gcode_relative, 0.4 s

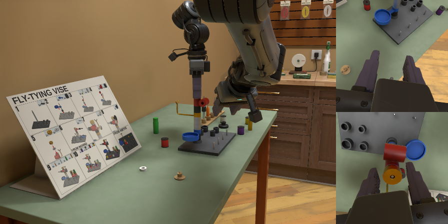R 301 -192 199, -1 0 -100, -18 98 0, 45. L 174 36 199, 38 -67 -64, -87 -49 0, 42. Base. Camera 58 954 424, 29 -93 -24, -96 -29 -3

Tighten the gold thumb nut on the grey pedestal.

T1 G91 G1 X0.0 Y0.0 Z0.0 A0.0 B0.0 C0.0 S39.5
